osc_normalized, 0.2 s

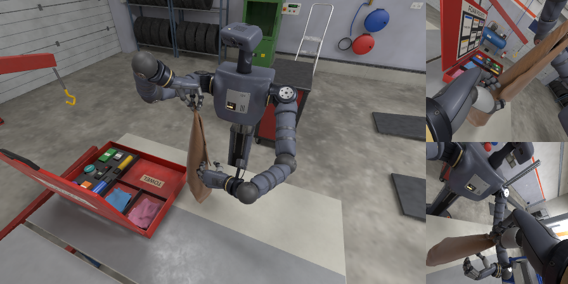R 454 -75 587, -1 30 -95, -85 50 17, 0, tips 10 40 125, 24 47 125, 3 54 128, -13 47 122, -28 49 110. L 505 9 357, -81 -47 -35, -50 87 -1, 31, tips 15 -24 124, 21 -70 126, 4 -70 125, -13 -71 122, -28 -73 109. Base. Camera 1011 228 982, -69 -28 -67, -38 92 1

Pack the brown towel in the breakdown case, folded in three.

[0.000, 0.000, 0.000, 0.000, 0.000, 0.000, 1.00, 0.000, 0.000, 0.000, 0.000, 0.000, 0.000, 0.000, 0.000, 0.000, 0.000, 0.000, 0.000, 0.000, 0.000, 0.000, -0.046, -0.019, -0.014, 0.000, 0.000, 0.000, 0.34, 0.000, 0.000, 0.000, 0.000, 0.000, 0.000, 0.000, 0.000, 0.000, 0.000, 0.000, 0.000, 0.000, 0.000, 0.000, 0.000, 0.000, 0.000]
